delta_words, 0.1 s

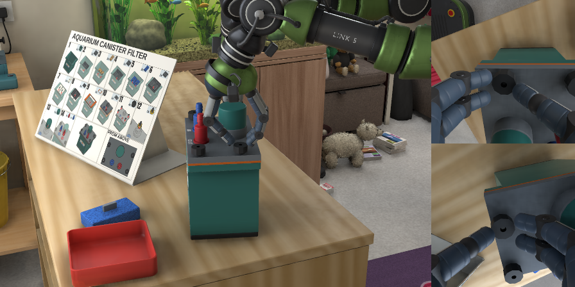R 27 452 1232, -5 99 -13, -3 -13 -99, 19, tips 0 -17 142, 12 19 145, -12 19 145. L 36 453 1056, 13 99 5, -99 13 7, 20, tips 0 18 143, 12 -19 145, -12 -19 145. Base. Camera 672, -1 40 92, 100 2 0

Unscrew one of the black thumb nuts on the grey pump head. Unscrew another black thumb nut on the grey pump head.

R down 10 away 1 tipaway 0 open 15t500491503i500506502m500506502 L down 10 away 1 tipaway 0 open 13t500509503i500494502m500494502 B500500500
